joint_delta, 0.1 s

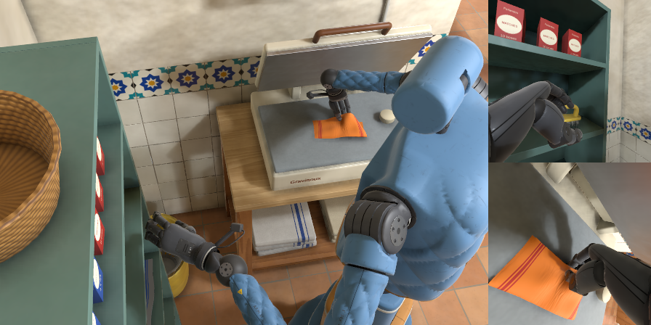R joints 33 41 -43 62 36 -90 68, 411 -464 40, -52 21 -83, 33 -85 -42, 0, tips 24 57 115, 26 71 127, 6 62 125, -14 60 121. L joints -31 58 25 128 1 -25 101, 466 422 398, 77 -38 -52, -64 -54 -55, 43, tips 17 -17 123, 26 -76 125, 6 -76 125, -15 -76 121. Torso joints 629. Camera -81 843 1431, 38 -51 -77, -82 -58 -1

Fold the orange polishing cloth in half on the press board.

R525477480464480475495500t503512491i499489498m500500500r500500500 L499500500500500500500499t500501500i500500500m500500500r500500500
